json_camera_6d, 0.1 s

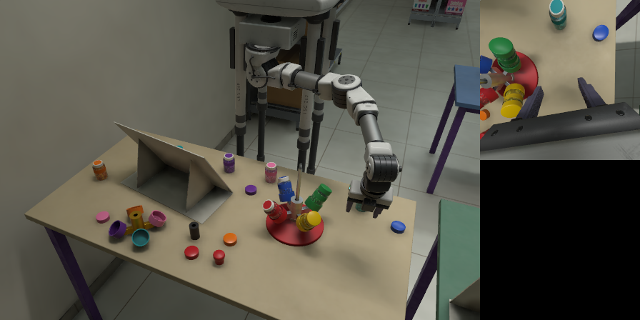R 365 151 1072, 5 58 81, 96 20 -21, 68. Base. Camera 926, -2 -81 -59
{"arm": {"position": [0.365, 0.151, 1.072], "rotation": [0.280, -0.787, 0.549, 0.958, 0.198, -0.205], "gripper": 0.068}, "base": [0.000, 0.000, 0.000]}

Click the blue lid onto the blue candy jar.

{"arm": {"position": [0.421, 0.152, 1.105], "rotation": [0.458, -0.764, 0.455, 0.872, 0.287, -0.396], "gripper": 0.068}, "base": [0.000, 0.000, 0.000]}
